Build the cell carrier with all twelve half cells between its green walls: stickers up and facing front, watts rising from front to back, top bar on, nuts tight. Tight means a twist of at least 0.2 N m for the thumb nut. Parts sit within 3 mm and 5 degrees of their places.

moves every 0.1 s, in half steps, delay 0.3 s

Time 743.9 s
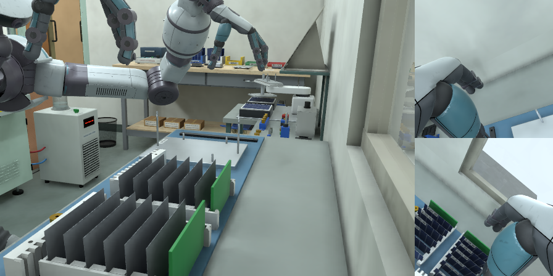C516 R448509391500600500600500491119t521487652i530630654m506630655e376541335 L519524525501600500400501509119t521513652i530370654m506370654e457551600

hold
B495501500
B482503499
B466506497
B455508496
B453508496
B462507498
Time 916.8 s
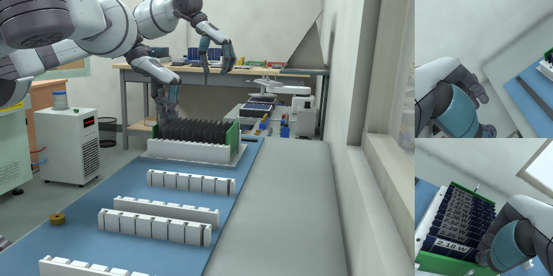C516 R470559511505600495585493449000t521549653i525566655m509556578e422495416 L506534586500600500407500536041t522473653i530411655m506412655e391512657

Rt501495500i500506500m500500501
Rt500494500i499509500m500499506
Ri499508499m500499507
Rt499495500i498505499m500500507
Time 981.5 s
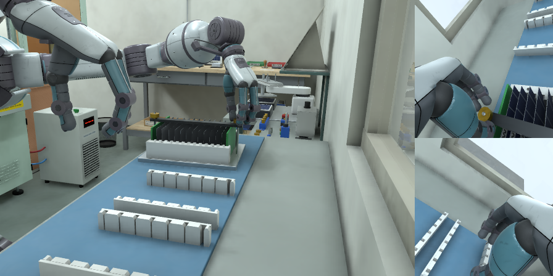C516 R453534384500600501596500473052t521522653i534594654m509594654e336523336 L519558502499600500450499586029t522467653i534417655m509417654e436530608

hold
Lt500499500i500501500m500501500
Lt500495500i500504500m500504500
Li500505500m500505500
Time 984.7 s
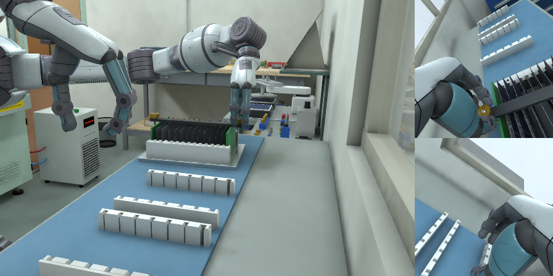C516 R453534384500600500596500473052t521522653i534594654m509594654e336523336 L520559503500600500508500600014t527459653i535422655m507427653e441534595

hold
hold
Lt495485495i498511497m501504498
Lt498496499i499503499m500501499
Lt500501500i500499500m500499500
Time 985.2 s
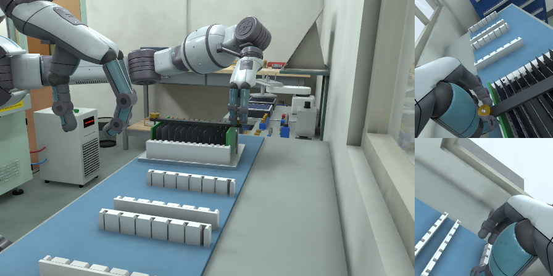C516 R453534384500600500596500473052t521522653i534594654m509594654e336523336 L520559503500600500517500599014t528459653i535422655m507427653e442534591

hold
Lt499501500i500499500m500499500
Lm500498500
Lt499503500i500497500m500495500
Lt496506500i499496500m501491501
Lt495505500i499498499m502490501
Lt495503500m502494501
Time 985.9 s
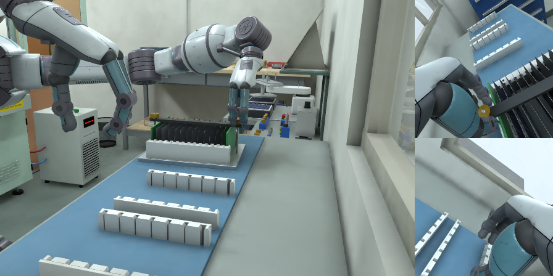C516 R453534384500600500596500473052t521522653i534594654m509594654e336523336 L520559503500600500517500598019t528462653i535420655m507426653e442534591

L500500500500488500500t497500500m501499501e495496517
L503500501500452500500t498500500
L503498503500418500500e472488584
L500496506500404500500
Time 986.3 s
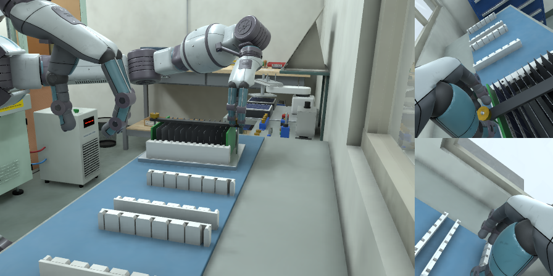C516 R453534384500600500596500473052t521522653i534594654m509594654e336523336 L519559503500600500517500598030t523467653i534417654m508416654e442534591

L497496503499410498500
L497500499499440496500
L501504496
hold
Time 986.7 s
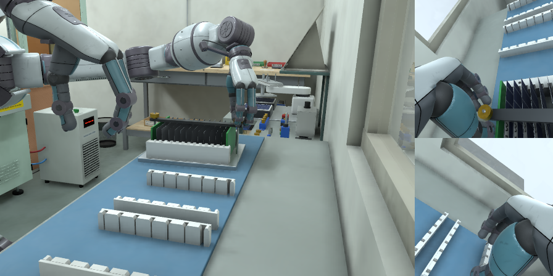C516 R453534384500600500596500473052t521522653i534594654m509594654e336523336 L520558503498600501465498594029t522467653i534417654m509417655e438532603

hold
hold
L498500501
hold
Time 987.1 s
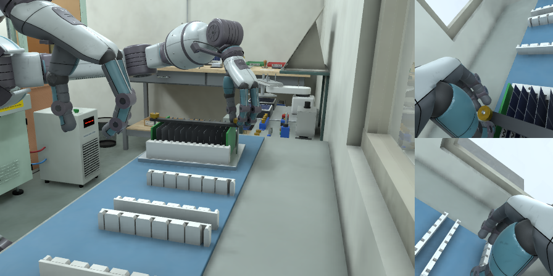C516 R453534384500600500596500473052t521522653i534594654m509594654e336523336 L520559503500600501449499586029t522467653i534417654m509417655e436530609

Lt500497500i500502500m500504499
Lt500496500i500504500m500506499
Lt500496500m501505500
Lt499496500i500504500m501504500
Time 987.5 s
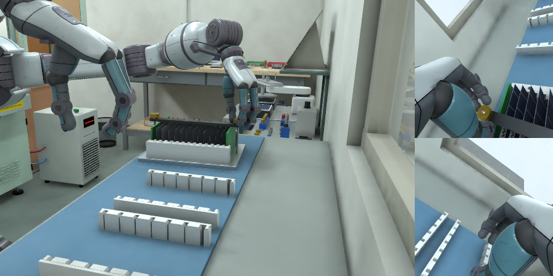C516 R453534384500600500596500473052t521522653i534594654m509594654e336523336 L519559503500600500449500586029t522467653i534417654m509417655e436530609

Lt499496500i500504500m500504500
Lt500498500i499501500m500501500
Lt501488496i499505498m499505497
Lt502478493i498509497m499510496
Lt503474491i498512496m499511495
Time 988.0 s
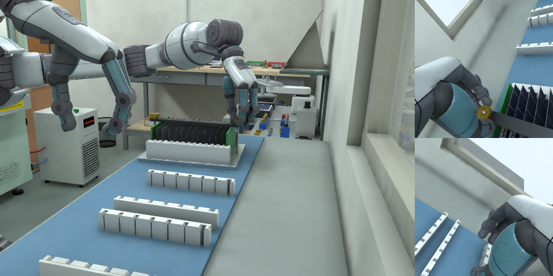C516 R453534384500600500596500473052t521522653i534594654m509594654e336523336 L520559503500600500449500586020t521463654i534421655m509423655e436530609

Li498513496m499512495
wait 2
L502498499500522500500e506502487
L502498499500546500500
L502500499499562503500
L500498500499564503500t501475491m500509496
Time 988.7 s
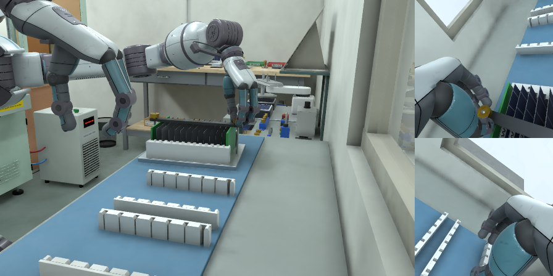C516 R453534384500600500596500473052t521522653i534594654m509594654e336523336 L519559503500600500449500586016t522460653i534422654m508425654e436530609

L499498498500556500500e519504451
L499498498500544500500
L497498497500526500500t497477491i498515495m501507497
L497498497501512502500
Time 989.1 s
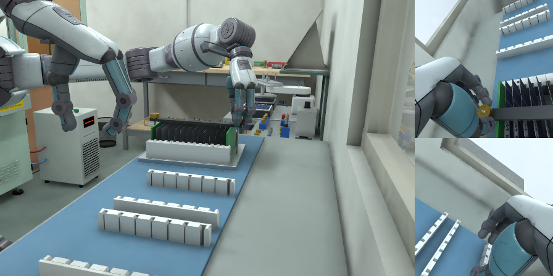C516 R453534384500600500596500473052t521522653i534594654m509594654e336523336 L520559503500600500483500599015t525459653i534421654m508427653e439533602

hold
Lt495477491
hold
L496498499502510499500
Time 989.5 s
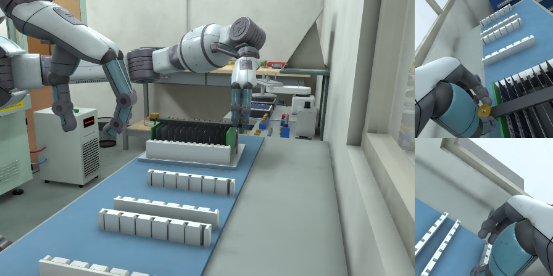C516 R453534384500600500596500473052t521522653i534594654m509594654e336523336 L520559503500600500503500600014t526459652i534421654m508428653e441534596

L496498499502524499500
L495498498500528500500
Lt494477492m500506498
hold
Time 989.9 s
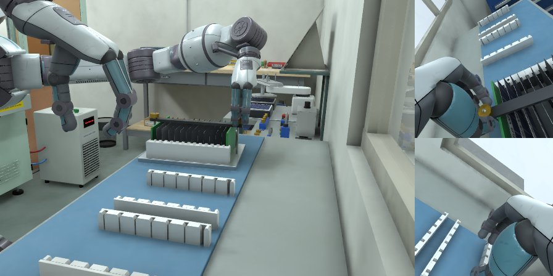C516 R453534384500600500596500473052t521522653i534594654m509594654e336523336 L520559503500600500507500600014t525459652i534421654m508428653e441533595

hold
Lt496488497i499508498m500502499
Lt500500499i500501500m500500499
Lt500501500i500499500
Lm501499500
